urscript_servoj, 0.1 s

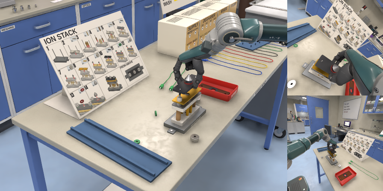R joints 113 95 -109 124 -114 66 -138, 447 -374 148, 1 0 -100, 99 -15 1, 39, tips 15 20 124, 24 73 125, 6 73 125, -10 43 56, -22 42 51. Torso joints 676. Base. Camera 167 528 636, 38 -78 -50, -90 -44 0
servoj([1.9768, 1.6661, -1.8939, 2.1670, -1.9828, 1.1476, -2.4057])
rq_move(153)
set_thumb([0.015, 0.020, 0.124])
set_index([0.024, 0.073, 0.125])
set_middle([0.006, 0.073, 0.125])
set_ring([-0.010, 0.043, 0.056])
set_little([-0.022, 0.042, 0.051])
set_torso([0.676])
set_base([0.000, 0.000, 0.0000])

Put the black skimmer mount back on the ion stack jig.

servoj([1.9519, 1.6691, -1.9114, 2.1697, -2.0109, 1.1135, -2.3905])
rq_move(192)
set_thumb([0.018, 0.043, 0.119])
set_index([0.023, 0.061, 0.123])
set_middle([0.006, 0.062, 0.121])
set_little([-0.021, 0.042, 0.050])
set_base([0.000, 0.000, 0.0005])
